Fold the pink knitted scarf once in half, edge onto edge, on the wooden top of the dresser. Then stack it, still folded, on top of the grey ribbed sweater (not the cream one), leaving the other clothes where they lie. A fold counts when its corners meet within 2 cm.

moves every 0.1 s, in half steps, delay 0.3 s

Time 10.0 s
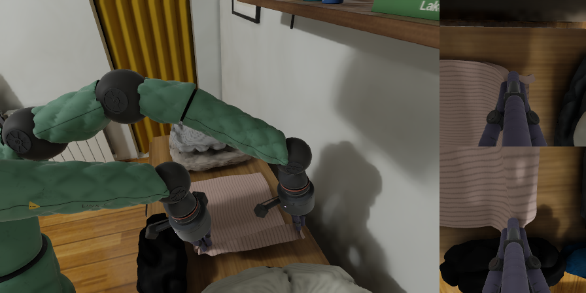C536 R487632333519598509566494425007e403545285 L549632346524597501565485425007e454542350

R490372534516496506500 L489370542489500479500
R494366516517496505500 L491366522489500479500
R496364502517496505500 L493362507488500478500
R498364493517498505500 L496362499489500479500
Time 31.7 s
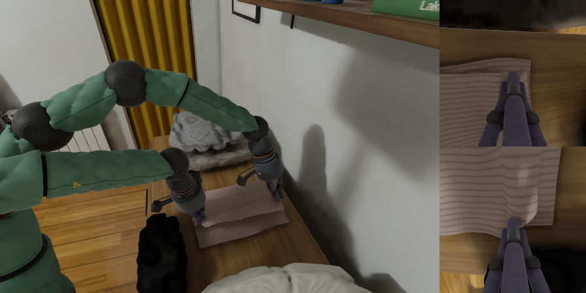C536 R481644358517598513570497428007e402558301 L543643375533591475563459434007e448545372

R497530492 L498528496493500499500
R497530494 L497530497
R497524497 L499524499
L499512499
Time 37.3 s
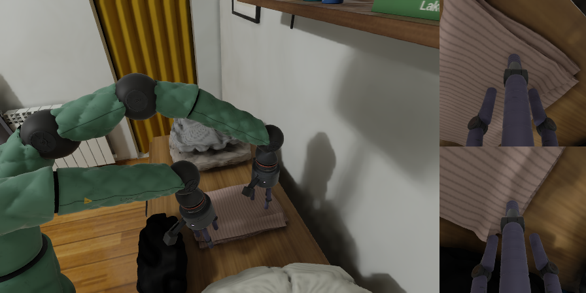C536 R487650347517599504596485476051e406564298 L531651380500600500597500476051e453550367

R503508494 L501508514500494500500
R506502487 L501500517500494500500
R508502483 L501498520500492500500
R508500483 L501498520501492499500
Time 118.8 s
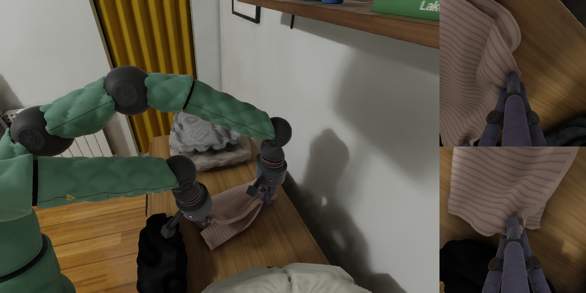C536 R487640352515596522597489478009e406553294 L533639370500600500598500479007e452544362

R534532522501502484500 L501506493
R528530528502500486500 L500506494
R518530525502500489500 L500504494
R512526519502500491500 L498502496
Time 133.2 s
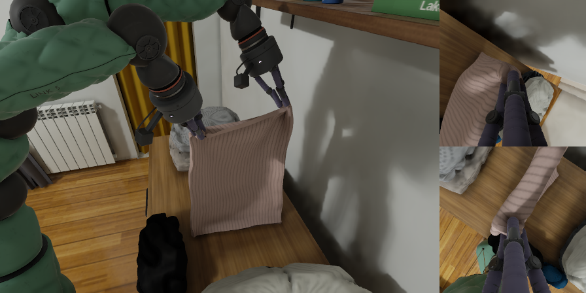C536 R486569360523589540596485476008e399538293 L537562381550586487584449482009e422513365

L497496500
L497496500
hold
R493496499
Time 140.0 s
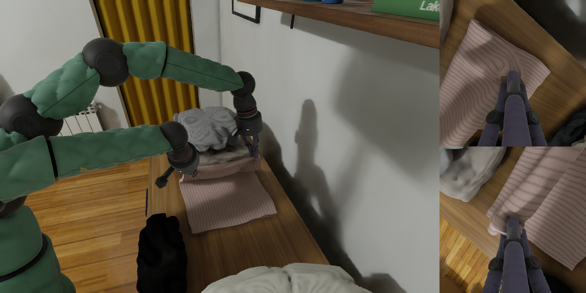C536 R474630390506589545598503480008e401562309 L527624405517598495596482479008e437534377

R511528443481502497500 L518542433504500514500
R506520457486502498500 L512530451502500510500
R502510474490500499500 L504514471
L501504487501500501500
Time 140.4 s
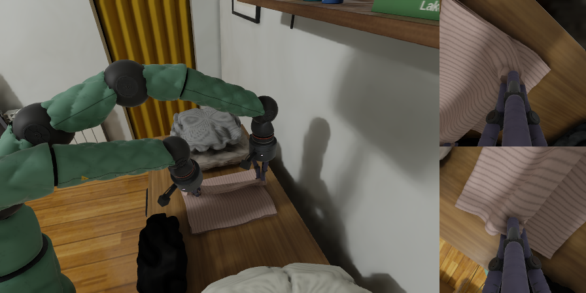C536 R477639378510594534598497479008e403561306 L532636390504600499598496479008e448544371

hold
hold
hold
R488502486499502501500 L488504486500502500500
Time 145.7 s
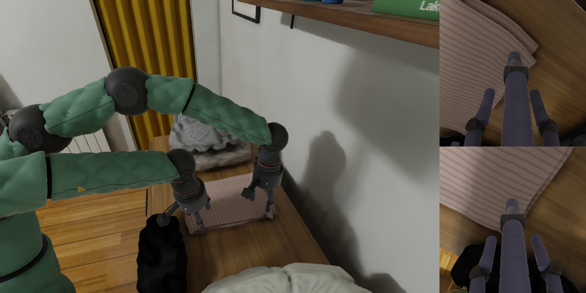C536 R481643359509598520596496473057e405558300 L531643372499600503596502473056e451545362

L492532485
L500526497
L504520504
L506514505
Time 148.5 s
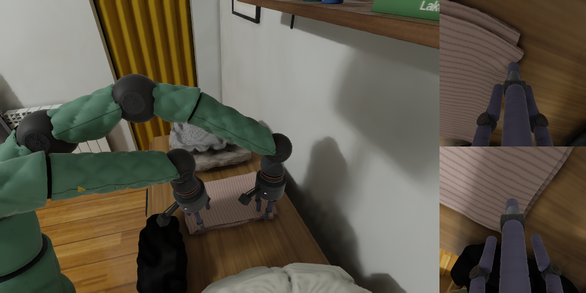C536 R481643359509598520596496473057e405558300 L532649366496600499586503450030e455548361

L497522500
L497522500
L499514499
hold
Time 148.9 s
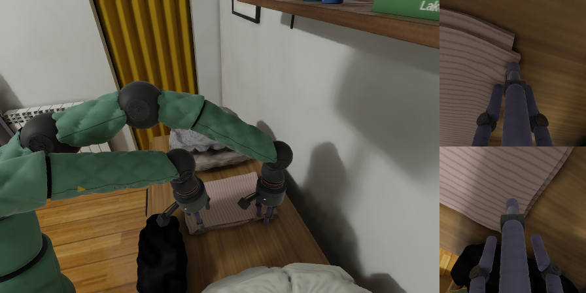C536 R481643359509598520596496473057e405558300 L532654365495600499584503445030e456552361

hold
hold
L496502499500500500506
hold
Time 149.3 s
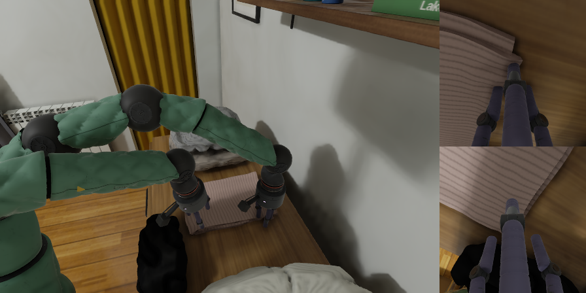C536 R480643359509598520596496473057e405558300 L532657365495600499584503446030e457554361

hold
hold
hold
L496502499
L497502497500498500506
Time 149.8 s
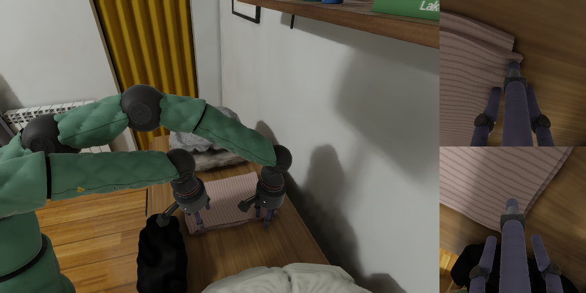C536 R481643359509598520596496473057e405558300 L532657365496600499584503446036e457554360

L500504497500494500500
L503504497500490500507
L504504498500486500500
L504502498499486501505
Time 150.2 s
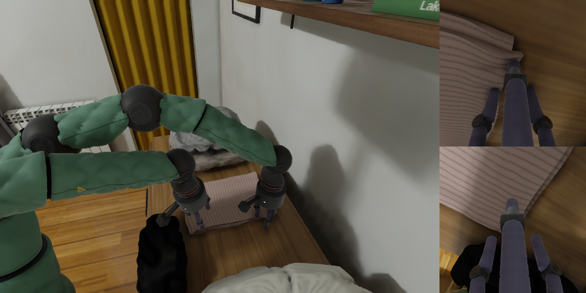C536 R480643359509598520596496473057e405558300 L532657365496600500584503446041e457554360

L504502498500484500500
L504502498500486500500
L504500498500486500500
L504500498500488500500
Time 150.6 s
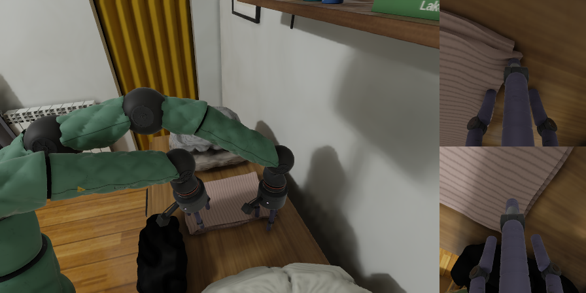C536 R481643359509598520596496473057e405558300 L534657365495600499588504453052e458555360

L503500497500490500500
L501500499499494499503
L500500497
hold
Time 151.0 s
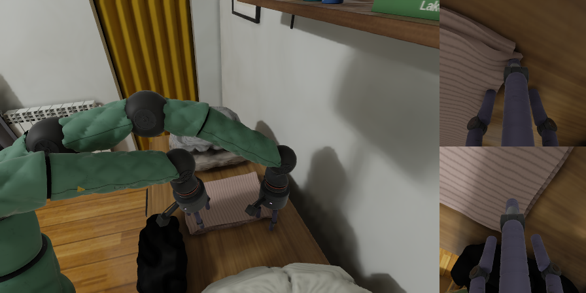C536 R480643359509598520596496473057e405558300 L535657365495600499592504460052e459557360

hold
hold
hold
hold
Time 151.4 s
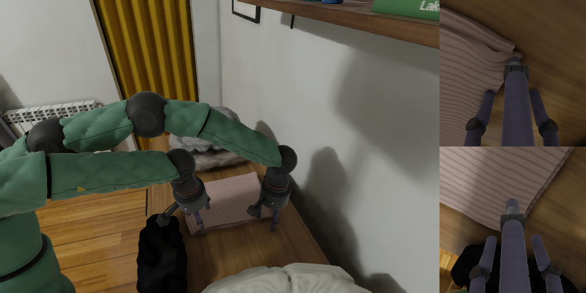C536 R481643359509598520596496473057e405558300 L535657365496600499592504462056e459557360

L496480499
L494460500500498500500
L486444506500492497500
L477438517503488494500
L470444521503484494500
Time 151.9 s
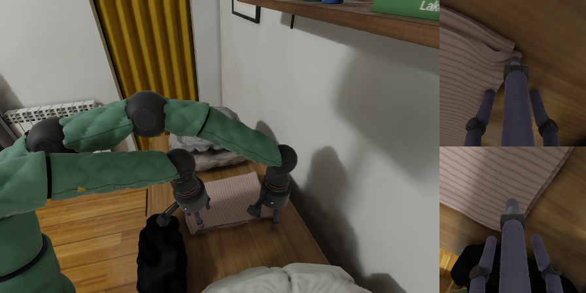C536 R481643359509598520596496473057e405558300 L535656365495600499592504462056e459557360

L473454521503486494500
L481470512500490497500
hold
hold
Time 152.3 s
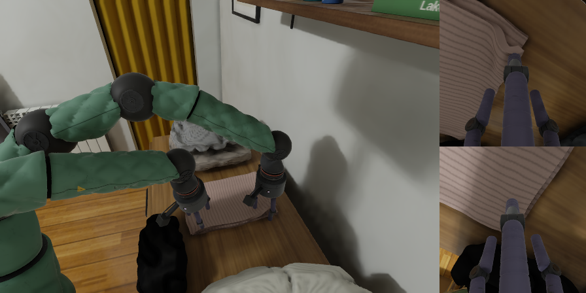C536 R480643359509598520596496473057e405558300 L532646368499600500595501469057e454548361

hold
hold
L506510500505506486490
L514524496507510474480
L518534495511514467500
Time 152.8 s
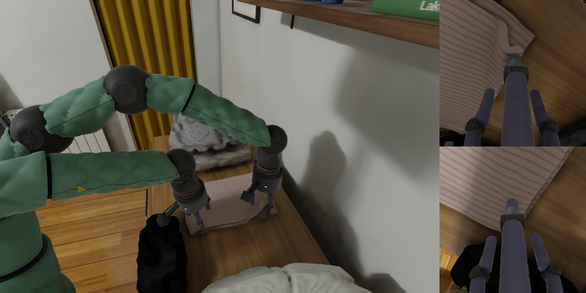C536 R481643359509598520596496473057e405558300 L530644369499600499596500472057e452544362

L518534495511514467479
L514530494507512474500
L508524494
L503520494501502493500
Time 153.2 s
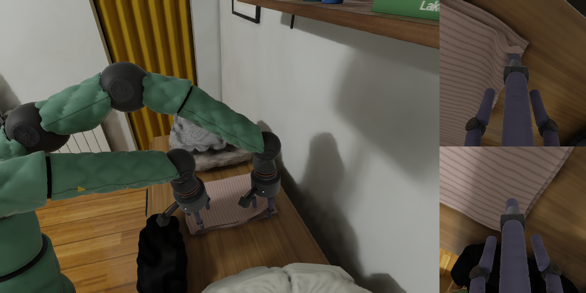C536 R480643359509598520596496473057e405558300 L533648369512599503594490467052e450542362

L501518496
L498512496
hold
hold
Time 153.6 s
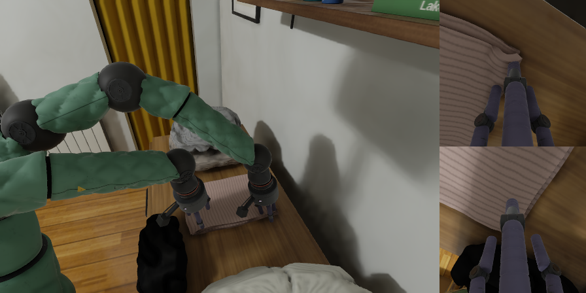C536 R481643359509598520596496473057e405558300 L535654368523597505591481462036e449543362

hold
L499500499500500500506
hold
hold
hold
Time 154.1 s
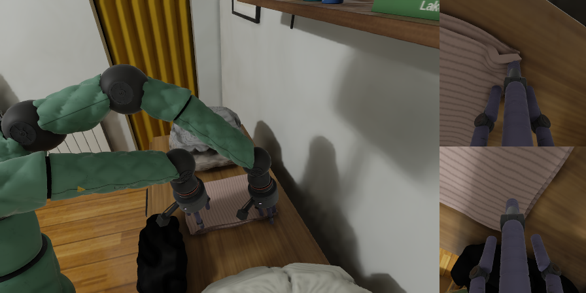C536 R480643359509598520596496473057e405558300 L535655368523597506590480462036e450544362

hold
hold
L497500497500500500507
L498500496
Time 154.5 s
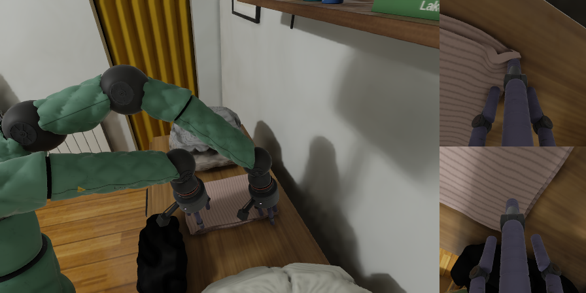C536 R481643359509598520596496473057e405558300 L536655368523597506590480462042e450544362

L501500496500502500508
L504498496
L505498494499500499507
L507496495
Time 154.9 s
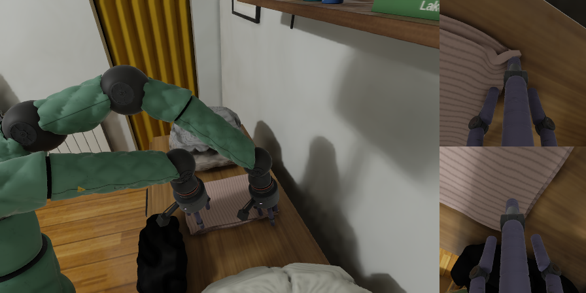C536 R481643359509598520596496473057e405558300 L536655368523597506590481462049e450544362

L507496495500500500503
L507496495500500500500
L504496496
L503496497
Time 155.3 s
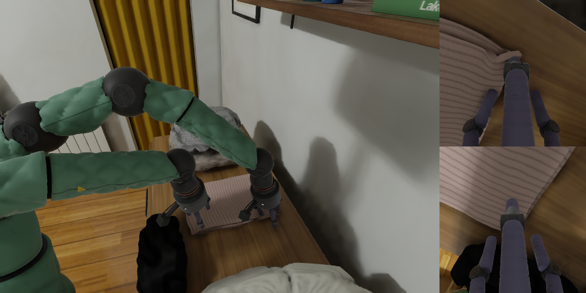C536 R481643359509598520596496473057e405558300 L537655367523597505590480462061e451545362

L500496497
hold
hold
hold
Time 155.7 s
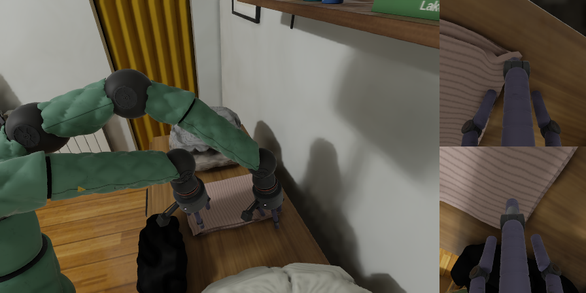C536 R481643359509598520596496473057e405558300 L538655366523597505590481462061e452546361

R512498508503504494481 L496490499498500509497
R529500518504506487460 L493482496495500517492
R548504527506510481460 L493474493493500526500
R558506534509512478460 L490472493493500531500
R558510534510512477500 L490474493494500527500
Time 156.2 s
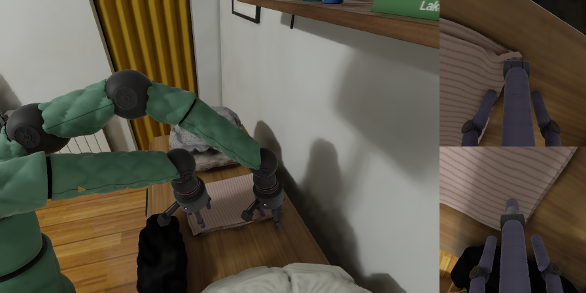C536 R482643360511597520596495471057e405558300 L538655366520598505591483462061e452546361

R557516533510510477460 L491480495495500520500
R552522529510510477469 L493486496498500511500
R548528525510510477500
R536530519509508481500 L496494499
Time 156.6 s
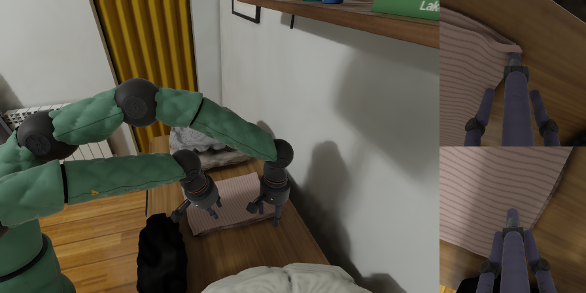C536 R493645366525594523592485464021e406566303 L537651365503600501593497462057e456550360

R523526513508504485500
R513524506505502491500
R506520503504502493500 L496496499
R500522500
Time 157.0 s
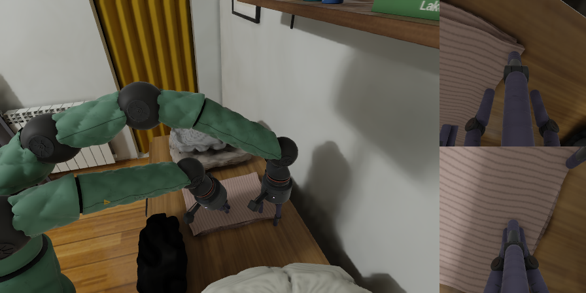C536 R501651371537589527588476459002e407577306 L537650365500600500593500462057e457552359

R497518497
R494512497501500499500
R494504497
hold
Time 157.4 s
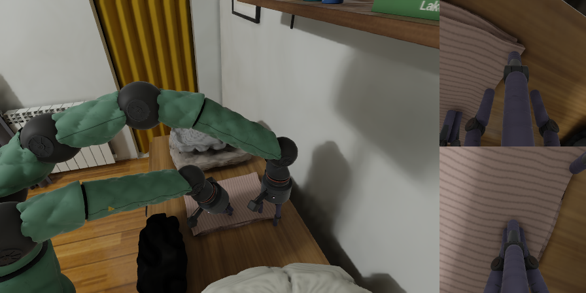C536 R503655372541587528586474457002e407582306 L537650365500600500593500462057e457551359

hold
R485482492497498503500 L495492506500496500500
R474464487493496507510 L491488513500494500500
R459450479488492513509 L485486519501490499500
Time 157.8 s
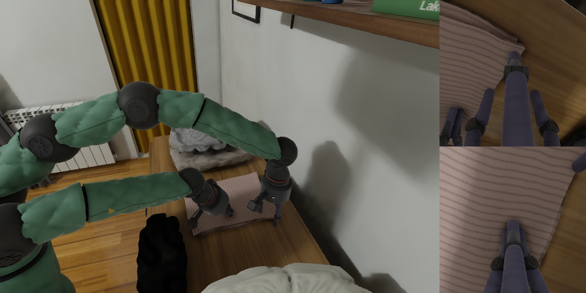C536 R503656372541587529586473457002e407583306 L537650365500600500593500462057e457551359

R448448471485490519533 L483486522503490500503
R437464465483488528500 L480488522507490501500
R430482458482486535540 L483492522511492502506
R429494457482484538540 L483496519511492502500
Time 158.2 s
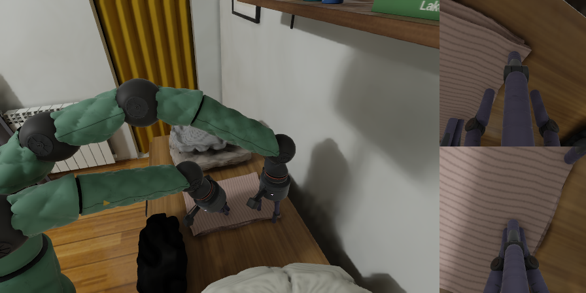C536 R499651369536590526589476461007e407576305 L535649367500600501594500466057e456550360

R433498458483486536540 L485498516511492502500
R446508467489490527540 L486506512509494502500
R462518479492494517528 L490516508506496503500
R478528488496496510500 L493526502
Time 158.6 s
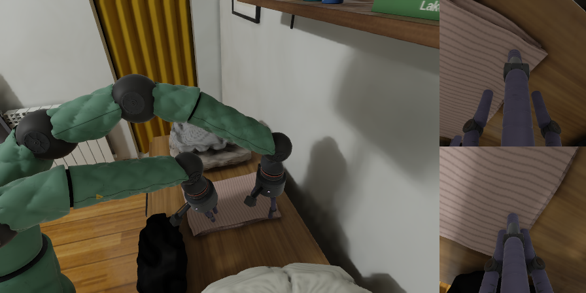C536 R488648363515597518595491471026e407570304 L533648371498600506596503472063e454548361

R490532493 L496530502
R494532495 L497530500501500499500
R494530497 L497528500
R494518497 L496518499
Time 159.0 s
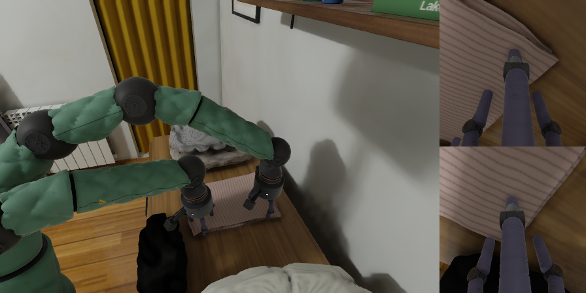C536 R482652359503599514597500475063e408573304 L531652373497599509596506474063e455550361

hold
hold
hold
hold
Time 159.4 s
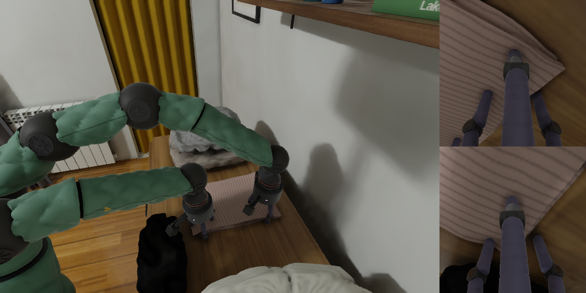C536 R482657359503599514597501475063e408577304 L531657373497599510596505474063e456553361

hold
R494500497 L497500500
hold
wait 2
R494500500499500499490 L494498500500500500490
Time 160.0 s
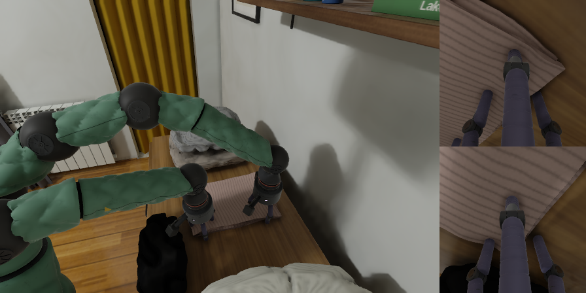C536 R482657359503599514597501475063e408577304 L531657373497599510596505474063e456553361

R494500500499500499490 L492498500500500500490
R496500502499500499490 L489498501500500500490
R497500503501500499500 L487498502
R499500504501500499490 L487500502500500500490
R499502504501500499490 L487502502500500500490
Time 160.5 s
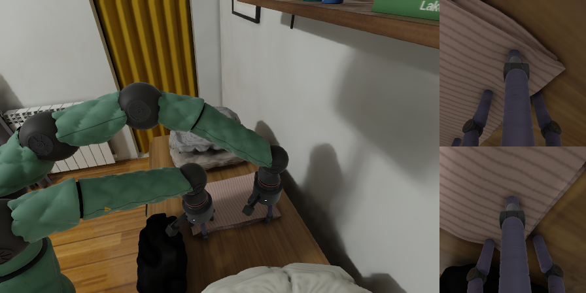C536 R482657359503599513597500475061e408577304 L531657373497599510596505474059e456553361

R499502504500500500490 L486500501499500501490
R497502503500500500490 L485500502
R497502503499500499490 L487500502
R496504502499500499490 L490500502500500500500
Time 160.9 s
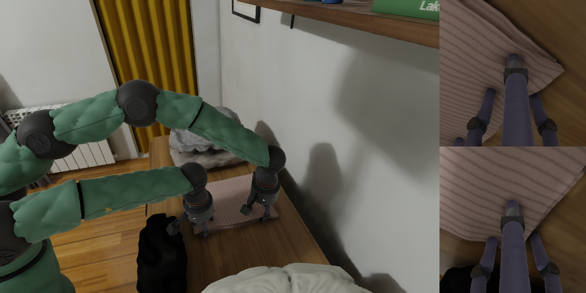C536 R483657360503599514597500475053e408579305 L529657373498599510596505474053e455551362

R496504502499500499490 L492502500500500500490
R496504499500500500490 L493502499500500500490
R494504497500500500490 L494502500500500500490
R496504496500500500490
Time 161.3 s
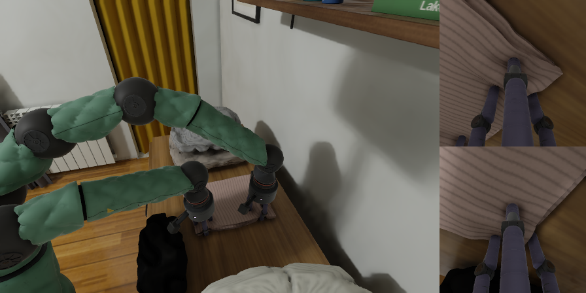C536 R483657361503599514597500475042e408583306 L528657374497599510596505474044e455550362

R494504497499500499490
R494504497499500499490 L496502499499500501490
R493504496499500499490 L496504499499500501490
R493504496500500500490 L496504499500500500490
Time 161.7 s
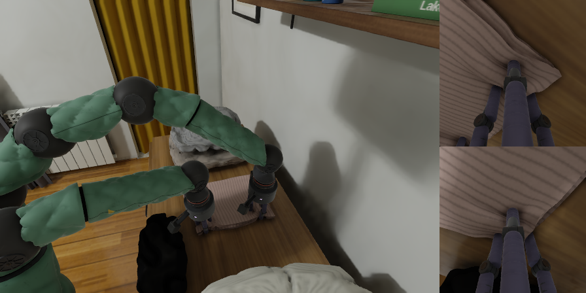C536 R483657361503599514597501475027e408585306 L528657374498599511597505474034e454550362

R493504496500500500490 L496504499500500500490
L497502497500500500490
R494504495500500500492 L497502497500500500492
R493504496500500500492 L499502499499500499493
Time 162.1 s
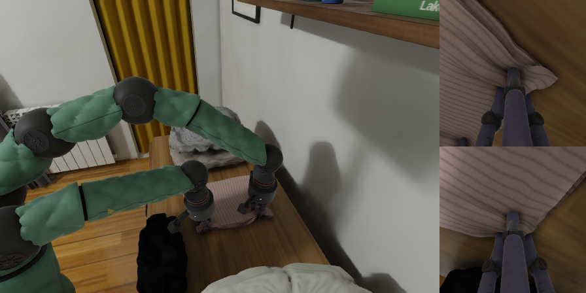C536 R483657361503599514597500475021e408584306 L528657374497599510597505474017e454550362

R493504496500500500492 L499504499499500499494
L499504499499500499494
L499504499500500500494
R491504495499500501494 L499502499500500500494
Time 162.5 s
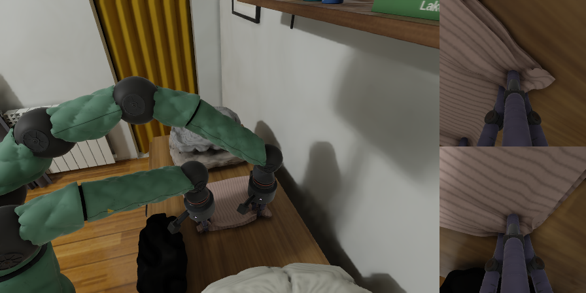C536 R484657361504599515597500475017e408583306 L527657374497599510597506475012e454550362

R491504495499500501493
R491504495499500501494
R490504496499500501494
R490504496499500501494
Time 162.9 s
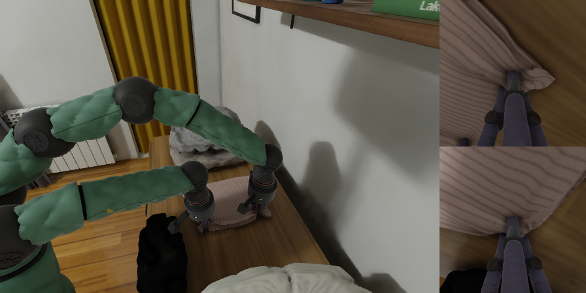C536 R484657361504599515597500475012e408583306 L527657374497599510597506475011e454550362

hold
R490502496
R491490498501498499500 L496490499499500499500
R493476499504498496500 L490474499
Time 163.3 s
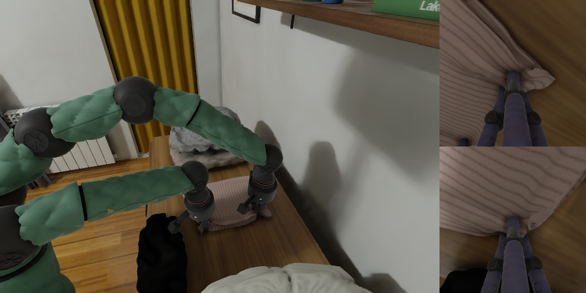C536 R484657361504599515597500474011e408583306 L527657374497599510597506475011e454550362

R492460503505500494500 L486458504497500497500
R490446505508500494500 L485444508497500497500
R489434509508500494500 L482434511494498497500
R489428512510500492500 L484428512
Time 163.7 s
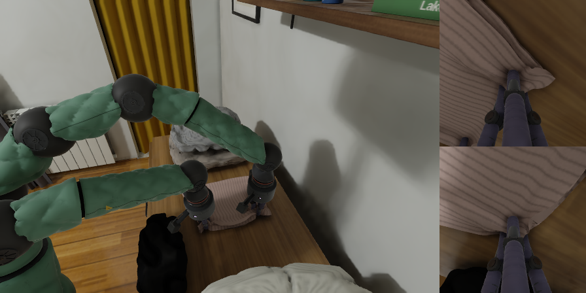C536 R484655362505599516597499475011e408579305 L526655374497600509597505475011e453549363

R491436513508500494500 L486434512496500499500
R491448510507500495500 L488448511
R493470505 L492470506497500500500
R496484502
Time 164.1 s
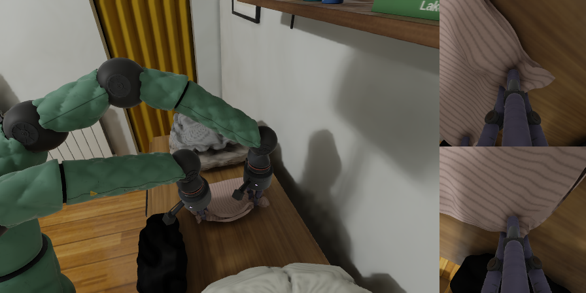C536 R483644364509597521597496475011e406566303 L524644376498600506597503475011e448541364

hold
hold
hold
hold
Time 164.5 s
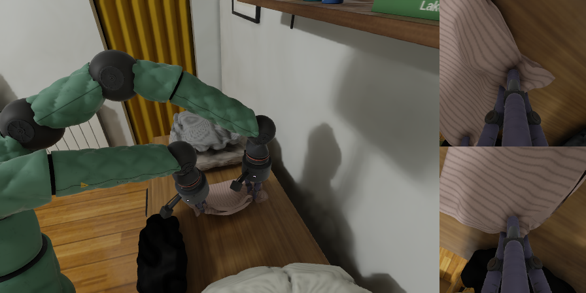C536 R482639365510597523597496475011e405560302 L523639377498600505597503475011e446537365

hold
hold
R499496499
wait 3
R493478502504496496500 L489476509500496497500
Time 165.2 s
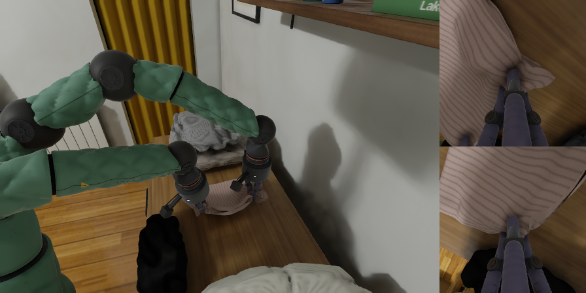C536 R482639365510597523597496475011e405560302 L523639377498600505597503475011e446537365

R490456505507490493500 L484454521500490494500
R486426509512484489500 L475424537500482492500
R482410514516478488500 L468406544500478492500
R481398515521474486500 L464394551498474490500
